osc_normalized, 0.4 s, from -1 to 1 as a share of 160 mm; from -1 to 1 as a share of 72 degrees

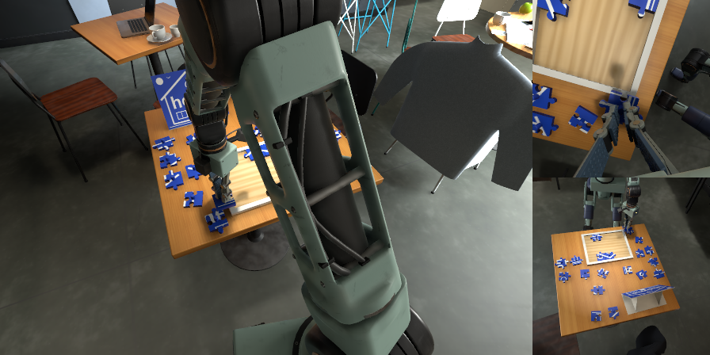R 448 173 87, 0 1 -100, -70 -71 0, 11. Base. Camera -3 123 663, 65 -10 -76, -16 -99 0

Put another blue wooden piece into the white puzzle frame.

[0.144, -0.266, -0.045, -0.001, -0.001, 0.007, 1.00, 0.000, 0.000, 0.000]
